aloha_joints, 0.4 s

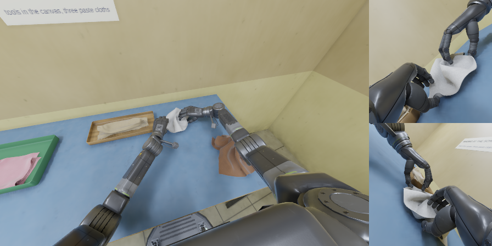R joints 46 21 -23 39 107 -68 -102, 611 -177 30, 31 50 -80, 22 79 58, 40, tips 15 19 124, 21 75 125, 4 74 125, -12 75 122, -28 77 109. L joints 27 1 -41 75 -29 -24 44, 598 -56 29, 61 -19 -76, -69 33 -64, 33, tips 17 -22 124, 21 -71 126, 4 -70 125, -12 -71 121, -28 -73 110. Torso joints 321. Base. Camera 78 -23 612, 65 -19 -74, -27 -96 1
[0.473, 0.022, -0.721, 1.301, -0.508, -0.425, 0.771, 0.34, 0.017, -0.022, 0.124, 0.021, -0.071, 0.126, 0.004, -0.070, 0.125, -0.012, -0.071, 0.121, -0.028, -0.073, 0.110, 0.807, 0.373, -0.400, 0.681, 1.859, -1.185, -1.777, 0.42, 0.015, 0.019, 0.124, 0.021, 0.075, 0.125, 0.004, 0.074, 0.125, -0.012, 0.075, 0.122, -0.028, 0.077, 0.109, 0.321, 0.000, 0.000, 0.000]

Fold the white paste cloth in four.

[0.471, 0.013, -0.713, 1.283, -0.522, -0.413, 0.777, 0.27, 0.015, -0.025, 0.125, 0.021, -0.065, 0.126, 0.004, -0.065, 0.125, -0.012, -0.067, 0.121, -0.028, -0.069, 0.110, 0.808, 0.372, -0.400, 0.678, 1.859, -1.186, -1.778, 0.34, 0.015, 0.023, 0.124, 0.021, 0.071, 0.125, 0.004, 0.071, 0.125, -0.012, 0.069, 0.122, -0.028, 0.073, 0.109, 0.321, 0.000, 0.000, 0.000]
